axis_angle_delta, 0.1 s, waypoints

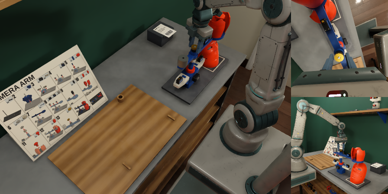R 411 -179 245, 1 1 -100, -95 30 -1, 38. Base. Camera 50 613 946, 39 -49 -78, -78 -63 0

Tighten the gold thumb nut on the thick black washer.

position: 0.0 0.0 0.0; rotation: -0.01 0.01 1.00 41.8
base: 0.0 0.0 0.0
